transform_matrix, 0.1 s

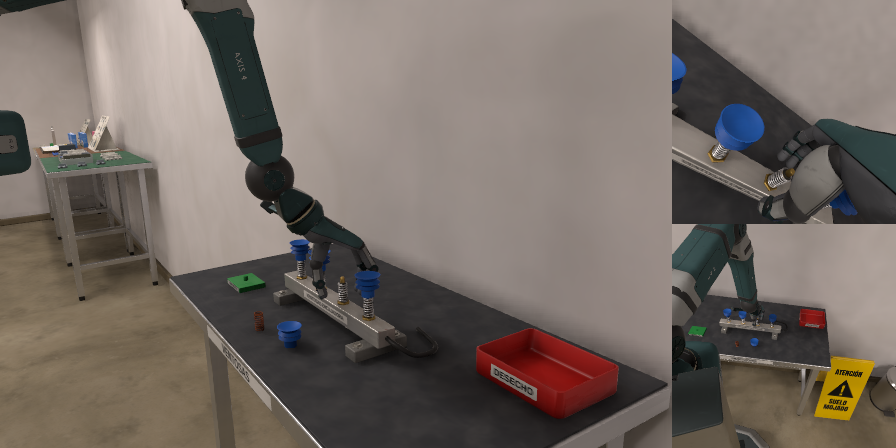R 518 -296 77, 0 0 -100, 82 -57 0, 51, tips 15 14 124, 21 79 125, 4 80 125. Base. Camera -180 -852 415, 76 61 -24, 62 -79 -4
matrix: 0.566 0.824 -0.001 0.518 0.824 -0.566 0.001 -0.296 0.000 -0.001 -1.000 0.077; gripper: 0.051; thumb: 0.015 0.014 0.124; index: 0.021 0.079 0.125; middle: 0.004 0.080 0.125
base: 0.000 0.000 0.000

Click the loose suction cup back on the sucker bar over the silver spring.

matrix: 0.567 0.824 -0.001 0.518 0.824 -0.567 0.000 -0.296 0.000 -0.001 -1.000 0.097
